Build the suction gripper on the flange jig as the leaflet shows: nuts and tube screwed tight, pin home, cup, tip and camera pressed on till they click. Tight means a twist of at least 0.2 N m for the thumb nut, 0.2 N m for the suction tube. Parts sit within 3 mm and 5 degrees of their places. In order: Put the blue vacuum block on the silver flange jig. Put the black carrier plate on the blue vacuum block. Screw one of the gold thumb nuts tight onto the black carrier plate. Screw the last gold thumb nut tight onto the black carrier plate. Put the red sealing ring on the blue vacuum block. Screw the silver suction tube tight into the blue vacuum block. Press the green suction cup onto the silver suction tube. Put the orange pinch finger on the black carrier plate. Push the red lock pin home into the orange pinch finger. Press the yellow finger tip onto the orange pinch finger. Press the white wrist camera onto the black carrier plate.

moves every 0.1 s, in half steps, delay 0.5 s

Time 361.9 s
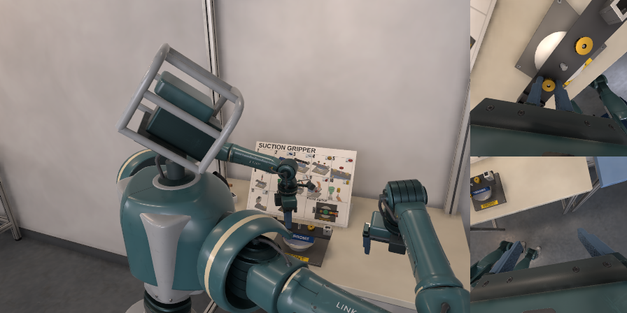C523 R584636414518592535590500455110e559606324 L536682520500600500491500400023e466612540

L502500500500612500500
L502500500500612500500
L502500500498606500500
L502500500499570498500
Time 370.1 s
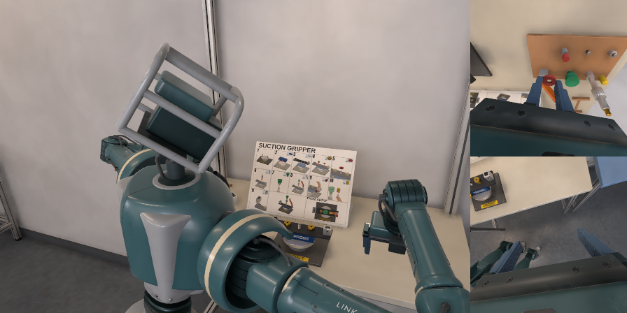C523 R584636414518592535590500455110e559607324 L476675546518595526423498563024e390608533

L599490430502538500500
L607494447499528498500
L612498467497518495500
L614500484495508495500
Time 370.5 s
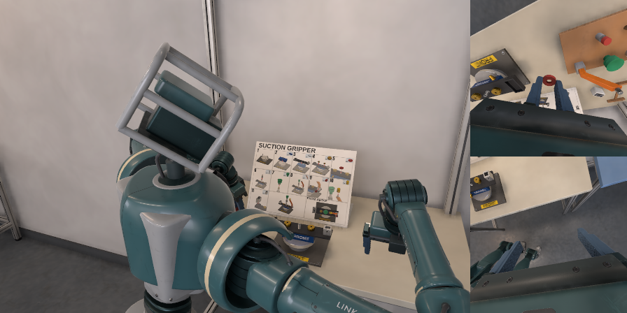C523 R584636414518592535590500455110e559607325 L497671531522595521448494585024e412606544

L612504492493504494500
L604506496494500492500
L589512498494498492500
L558522500
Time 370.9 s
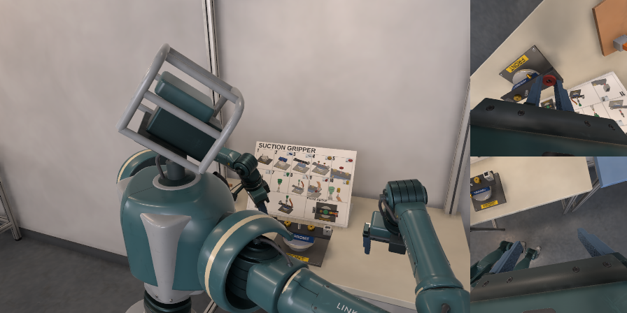C523 R584636414518592535590500455110e559607325 L519669518527595515470493595024e438604547

L528532503499498498500e523508491
L509524504e509506496
Re500496498
hold
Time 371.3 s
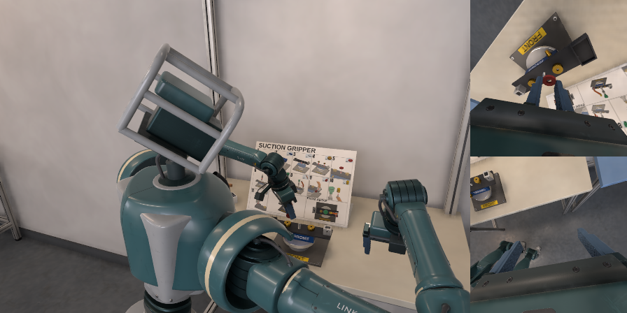C523 R584636414518592535590500455110e559607325 L541670516530595510473498596024e457605544

hold
hold
hold
hold
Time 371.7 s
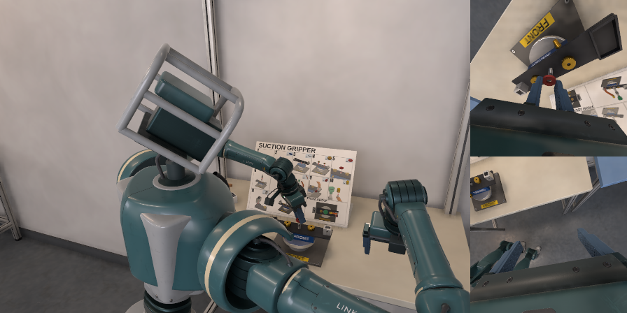C523 R584636414518592535590500455110e559607325 L547675516532594509472500596024e463607541

L498510500
L498518501
L500520502
L500514500
L500512498
